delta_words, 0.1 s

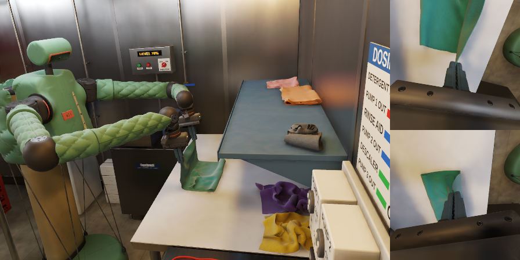R -109 602 1277, 16 99 5, -98 15 15, 2. L -49 603 1537, 16 98 -9, -95 18 26, 2. Base. Camera 1646, -3 34 94, 100 8 0

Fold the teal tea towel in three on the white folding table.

R right 2 down 2 near 1 tipaway 0 close 2 L right 2 down 2 near 1 tipaway 0 close 1 B520502501
